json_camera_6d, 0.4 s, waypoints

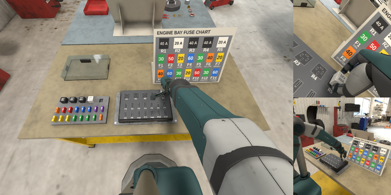R 89 -29 620, 0 47 88, -4 -88 47, 12, tips 15 29 124, 15 66 125, 7 45 62. Base. Head 88 62. Camera 613, 0 -47 -88
{"arm": {"position": [0.089, -0.029, 0.620], "rotation": [-0.999, 0.033, -0.019, -0.038, -0.883, 0.468], "gripper": 0.012, "thumb": [0.015, 0.029, 0.124], "index": [0.015, 0.066, 0.125], "middle": [0.007, 0.045, 0.062]}, "base": [0.000, 0.000, 0.000], "head": [1.536, 1.082]}

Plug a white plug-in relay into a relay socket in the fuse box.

{"arm": {"position": [0.089, -0.022, 0.632], "rotation": [-0.999, 0.033, -0.017, -0.037, -0.882, 0.470], "gripper": 0.000, "thumb": [0.016, 0.052, 0.116], "index": [0.019, 0.041, 0.116], "middle": [0.007, 0.045, 0.062]}, "base": [0.000, 0.000, 0.000], "head": [1.535, 1.082]}
